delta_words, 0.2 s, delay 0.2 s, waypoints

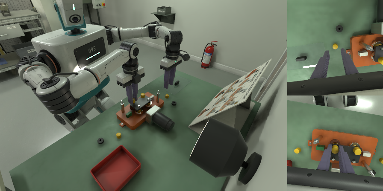R -59 481 551, 0 100 0, 69 0 73, 21. L 139 477 677, 0 100 -1, -69 0 -72, 36. Base. Camera 575, -1 64 77, 100 1 0

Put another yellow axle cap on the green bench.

R up 7 tipaway 0 close 21 L left 1 down 1 B500500500
